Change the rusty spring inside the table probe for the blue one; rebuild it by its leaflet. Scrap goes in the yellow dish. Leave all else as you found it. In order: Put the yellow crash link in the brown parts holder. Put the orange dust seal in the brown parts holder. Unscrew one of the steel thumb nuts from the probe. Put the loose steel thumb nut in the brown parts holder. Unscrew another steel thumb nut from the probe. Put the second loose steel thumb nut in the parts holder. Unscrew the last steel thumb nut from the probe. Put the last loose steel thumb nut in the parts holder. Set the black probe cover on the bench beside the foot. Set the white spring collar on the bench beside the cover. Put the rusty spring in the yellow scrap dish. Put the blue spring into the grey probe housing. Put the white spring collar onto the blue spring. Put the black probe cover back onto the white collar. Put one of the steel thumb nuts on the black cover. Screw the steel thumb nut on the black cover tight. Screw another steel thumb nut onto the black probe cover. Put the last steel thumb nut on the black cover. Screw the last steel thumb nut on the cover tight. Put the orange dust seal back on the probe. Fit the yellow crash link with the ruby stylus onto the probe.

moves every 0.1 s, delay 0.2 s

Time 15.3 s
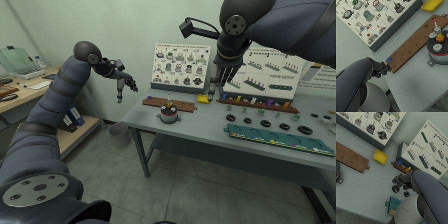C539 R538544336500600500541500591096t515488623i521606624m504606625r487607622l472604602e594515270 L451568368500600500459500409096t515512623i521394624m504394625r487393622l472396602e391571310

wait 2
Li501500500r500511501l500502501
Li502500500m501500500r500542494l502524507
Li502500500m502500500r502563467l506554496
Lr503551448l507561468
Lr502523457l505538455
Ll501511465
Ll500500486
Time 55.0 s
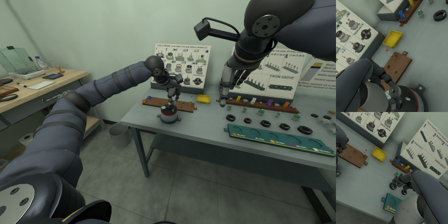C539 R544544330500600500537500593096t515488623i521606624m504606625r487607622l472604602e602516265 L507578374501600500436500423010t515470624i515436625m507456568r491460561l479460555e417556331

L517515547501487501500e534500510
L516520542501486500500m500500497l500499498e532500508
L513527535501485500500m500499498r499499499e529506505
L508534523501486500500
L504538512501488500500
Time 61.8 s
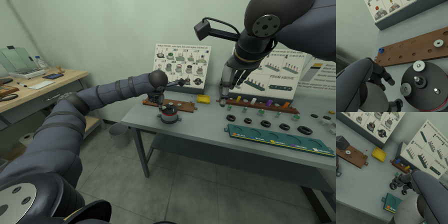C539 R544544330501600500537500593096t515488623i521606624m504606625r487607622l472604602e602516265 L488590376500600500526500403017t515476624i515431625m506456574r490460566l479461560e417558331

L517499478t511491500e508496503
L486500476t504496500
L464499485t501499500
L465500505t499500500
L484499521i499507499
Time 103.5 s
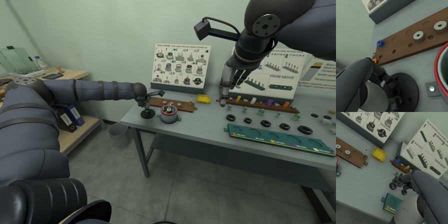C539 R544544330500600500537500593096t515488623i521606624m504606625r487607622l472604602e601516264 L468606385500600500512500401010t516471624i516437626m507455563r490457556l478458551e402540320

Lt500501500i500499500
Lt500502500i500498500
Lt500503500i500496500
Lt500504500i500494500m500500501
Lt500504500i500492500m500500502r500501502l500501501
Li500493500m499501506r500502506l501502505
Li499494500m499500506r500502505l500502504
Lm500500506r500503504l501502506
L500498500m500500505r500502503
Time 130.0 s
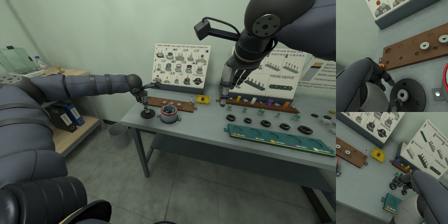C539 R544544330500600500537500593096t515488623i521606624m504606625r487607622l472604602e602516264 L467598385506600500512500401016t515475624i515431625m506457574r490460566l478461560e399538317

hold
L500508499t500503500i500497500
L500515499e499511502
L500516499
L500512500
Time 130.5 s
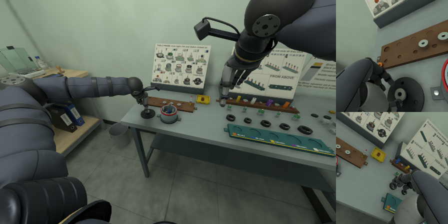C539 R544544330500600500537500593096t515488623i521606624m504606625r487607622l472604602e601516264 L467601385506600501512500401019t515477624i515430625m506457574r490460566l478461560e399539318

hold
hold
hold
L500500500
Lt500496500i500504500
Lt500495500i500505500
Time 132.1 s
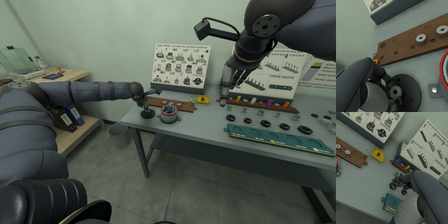C539 R544544330500600500537500593096t515488623i521606624m504606625r487607622l472604602e602516264 L467605385506600501512500401011t515472624i516438625m506456572r490460564l479460558e399542318

L505461498m500500497l500500498
L516460495i501509498m500500497r500500497l500500498
L527464492e518480508
L537473490m500500497r500499497l500499498e524478511
L542480488e530479513
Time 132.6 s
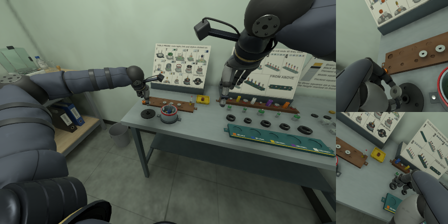C539 R544544330500600500537500593096t515488623i521606624m504606625r487607622l472604602e602516264 L472587384506600501512500401010t515471624i515437626m507456568r490460560l479460555e400538318

L544485487m500500497r500499498l500499498
L543488488
L537496489
L529502492m500499498r500499499l500499499
L516508495
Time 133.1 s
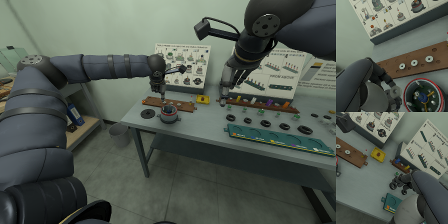C539 R544544330500600500537500593096t515488623i521606624m504606625r487607622l472604602e601516264 L494577378506600501512500401010t515472624i515437626m507456564r490459557l478459552e416527325

L505511498
L500508500t500492498r499499499
hold
hold
hold
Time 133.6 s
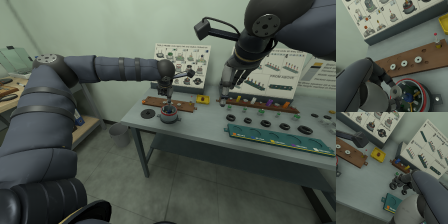C539 R544544330500600500537500593096t515488623i521606624m504606625r487607622l472604602e602516264 L500581376506600501512500401011t515472624i515437626m507455562r490458556l478458551e422527328

L500503499e500498499
L500507500e501499500
L500508500
L500507500
L500507500
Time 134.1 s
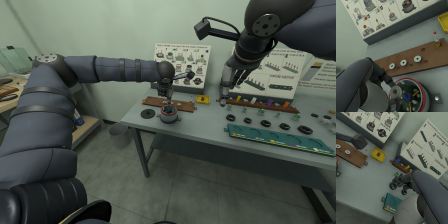C539 R544544330500600500537500593096t515488623i521606624m504606625r487607622l472604602e601516264 L500583376506600501512500401011t515472624i515437626m507455562r489457556l478458551e422527328

L500507500
L500510499
L500514499
L500517500
L500517500
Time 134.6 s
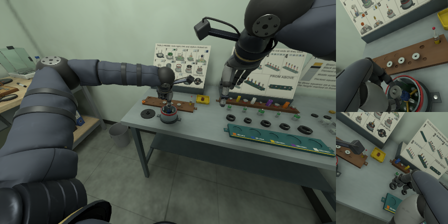C539 R544544330500600500537500593096t515488623i521606624m504606625r487607622l472604602e601516264 L500588376506600501512500401011t515472624i515437626m507455562r489457556l478458551e423529328

L500514500
L500510500
hold
hold
hold
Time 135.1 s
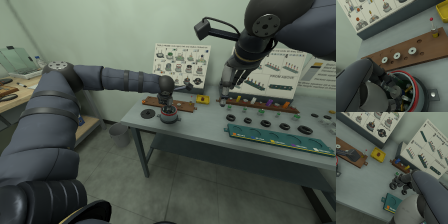C539 R544544330500600500537500593096t515488623i521606624m504606625r487607622l472604602e601516264 L500595376506600501512500401011t515472624i515437626m507455562r489457556l478458551e423532330

Lt501494498i501507498
Lt500498499i500502499
Lt500501500i500499500
Lt500502500i500498500
Lt500503500i500497500
Lt500504500i500496500
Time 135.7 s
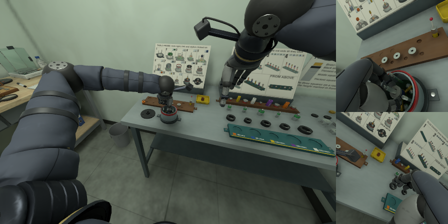C539 R544544330500600500537500593096t515488623i521606624m504606625r487607622l472604602e601516264 L500595376506600501512500401012t515473624i515436626m507455562r489457556l478458551e423532330

Lt500503500i500495500m500501505r500500503l501502503
Lt500501500i500497500m500501506r500501503l500501503
L500498500m500500506r500502507l500501504
L500488500t500499500m500500506r500501503e500491497
L500475500m500500502r500500502l501502504
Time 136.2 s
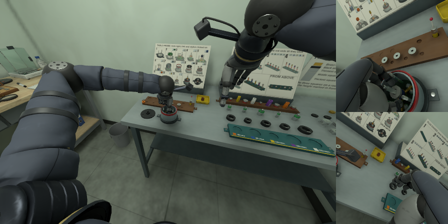C539 R544544330500600500537500593096t515488623i521606624m504606625r487607622l472604602e601516264 L500595376506600501512500401018t515477624i515430626m507456566r490458558l478459553e423532330

L499464500m499500502r500500502
L496461500m499500502l501501503
L480475505500500501500r500500502
L462493511500500502500m500500502r500500502
L452506514500500502500m500500502r500500502e466510487
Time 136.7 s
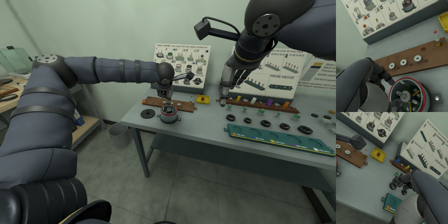C539 R544544330500600500537500593096t515488623i521606624m504606625r487607622l472604602e601516264 L499581376506600501512500401018t515476624i515430626m506456571r490459563l478461558e422527327

L451512514499500502500e466511485
L455519512
L460526511500501502500
L472532507
L485534504500500502500
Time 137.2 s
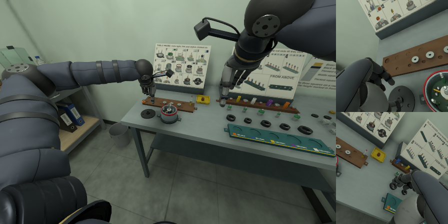C539 R544544330500600500537500593096t515488623i521606624m504606625r487607622l472604602e602516264 L476584383503600500512500401018t515476624i515430626m506457574r490459565l479461559e405533320

L495528502
L499519500
L500510500
hold
hold
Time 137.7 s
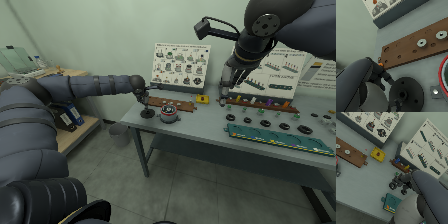C539 R544544330500600500537500593096t515488623i521606624m504606625r487607622l472604602e601516264 L468599385500600500511500401018t515476624i515430626m506457574r490459565l479461559e401540319

hold
L501507499500497500500t500501500e504496502
L501515499500494500500e507499505
L501515500
L500512500
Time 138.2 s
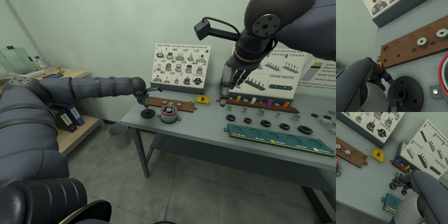C539 R544544330500600500537500593096t515488623i521606624m504606625r487607622l472604602e602516264 L468601385500600500513500401018t515476624i515430626m506457574r490459565l479461559e401540320

hold
hold
hold
hold
Lt500496500i500506499
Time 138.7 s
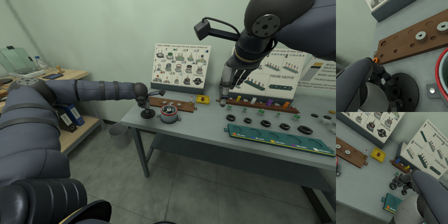C539 R544544330500600500537500593096t515488623i521606624m504606625r487607622l472604602e602516264 L468606385500600500516500401018t515477624i515430626m506457574r490459565l479461559e402541321

L500501500
Lt500496500i500506500
Lt500496500i500504500
L500500500i500504500
Lt500501500i500501500
Lt501497499i501505499
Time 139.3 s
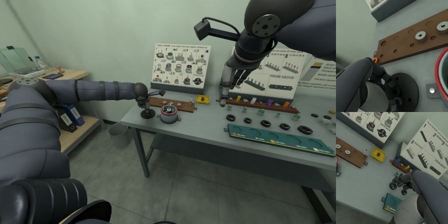C539 R544544330500600500537500593096t515488623i521606624m504606625r487607622l472604602e601516264 L468606385500600500516500401011t515472624i515436626m506457574r490459565l479461559e402541321

Lt501492498i501509497m500500497r500500497l501500498
L500499500t501490498i501511497
L500490500m500500497r500500497l501500497
L500479500t501490498m500500497r500500497
L502466499m500500497l501500498
L505458498500501501500m500500497r500500497l500500498e501485497
L514456496e507481500
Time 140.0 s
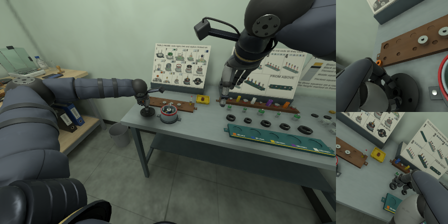C539 R544544330500600500537500593096t515488623i521606624m504606625r487607622l472604602e602516264 L468601385500600500516500401010t515472624i515438625m506456570r490459561l479461556e402540320

L524459493500501500500m500500497r500499497l500500498e515479504
L535468490500502500500
L543476488m500500497r500499498l501499498
L545481487
L544483487500501500500m500499498r500499498l500499499e535482510
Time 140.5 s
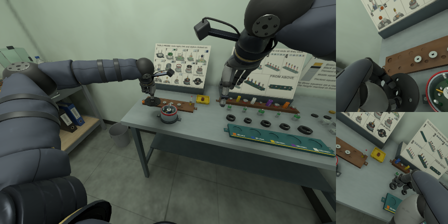C539 R544544330500600500537500593096t515488623i521606624m504606625r487607622l472604602e602516264 L480580381500600500514500401009t515471624i515438625m506456566r490459558l479461553e408531321

L539490489
L531498491500501500500
L517506495500501500500t500491497m500500499r499499499l500499499
L505510498
L500508500
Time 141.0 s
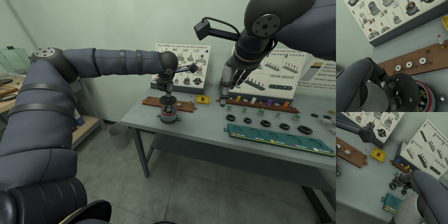C539 R544544330500600500537500593096t515488623i521606624m504606625r487607622l472604602e601516264 L500575376500600500512500401010t515471624i515438625m506455563r490458556l478460552e425523327

hold
hold
hold
hold
L499503500500501499500
